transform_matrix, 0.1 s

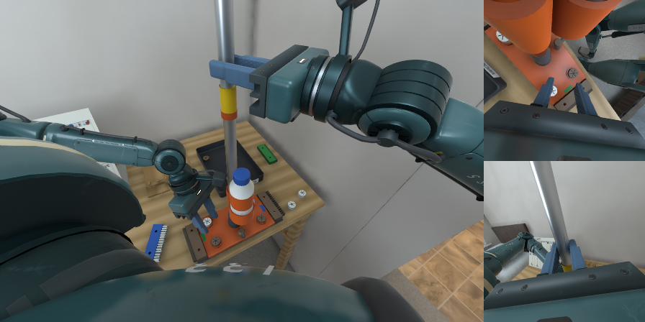R 331 211 458, 4 100 -3, 100 -4 0, 21. L 271 252 73, -4 -38 -92, -98 -15 11, 40. Base. Head 32 46. Camera 98 42 566, 59 37 -72, 52 -85 0
right matrix: 0.001 0.999 0.040 0.331 0.033 -0.040 0.999 0.211 0.999 0.000 -0.033 0.458; gripper: 0.021
left matrix: 0.180 -0.983 -0.040 0.271 -0.912 -0.152 -0.381 0.252 0.368 0.105 -0.924 0.073; gripper: 0.040
base: 0.000 0.000 0.000
head: 0.551 0.798

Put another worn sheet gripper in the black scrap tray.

right matrix: 0.002 0.999 0.042 0.331 0.036 -0.042 0.998 0.212 0.999 0.000 -0.036 0.456; gripper: 0.000
left matrix: 0.037 -0.999 -0.014 0.254 -0.913 -0.028 -0.407 0.233 0.406 0.028 -0.913 0.067
